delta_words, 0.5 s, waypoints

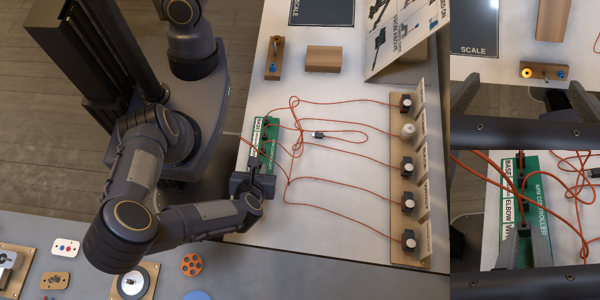R -52 941 389, 14 66 73, 98 -1 -18, 15. L 107 727 852, 0 100 0, -17 0 -98, 110. Base. Camera 1009, -14 89 43, 99 15 0

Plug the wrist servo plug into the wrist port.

R down 10 ccw 1 tipleft 1 close 15 L near 1 B500500500
